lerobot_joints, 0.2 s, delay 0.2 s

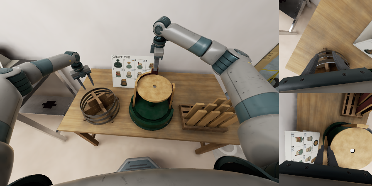R joints 80 27 -71 85 76 -101 153, 698 -161 328, 6 -1 -100, -99 15 -7, 14. L joints 78 34 -97 54 -88 75 53, 742 366 144, -4 -3 -100, 55 -84 0, 60. Torso joints 787. Base. Head -5 52. Camera 133 -6 785, 61 -5 -79, -8 -100 0
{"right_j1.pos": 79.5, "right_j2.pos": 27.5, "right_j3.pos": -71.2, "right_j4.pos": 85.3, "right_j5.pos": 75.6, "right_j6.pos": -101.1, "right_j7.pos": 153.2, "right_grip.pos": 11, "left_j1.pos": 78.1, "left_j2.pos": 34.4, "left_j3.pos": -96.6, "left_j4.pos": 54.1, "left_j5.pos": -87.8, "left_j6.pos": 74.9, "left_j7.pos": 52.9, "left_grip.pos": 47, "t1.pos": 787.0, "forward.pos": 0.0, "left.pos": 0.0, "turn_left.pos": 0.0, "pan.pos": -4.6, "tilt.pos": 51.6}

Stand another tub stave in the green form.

{"right_j1.pos": 77.8, "right_j2.pos": 28.9, "right_j3.pos": -72.6, "right_j4.pos": 89.8, "right_j5.pos": 74.0, "right_j6.pos": -98.7, "right_j7.pos": 156.2, "right_grip.pos": 0, "left_j1.pos": 78.0, "left_j2.pos": 34.3, "left_j3.pos": -96.6, "left_j4.pos": 54.0, "left_j5.pos": -87.8, "left_j6.pos": 74.8, "left_j7.pos": 52.9, "left_grip.pos": 47, "t1.pos": 788.1, "forward.pos": 0.1, "left.pos": 0.1, "turn_left.pos": 0.0, "pan.pos": -4.6, "tilt.pos": 51.6}
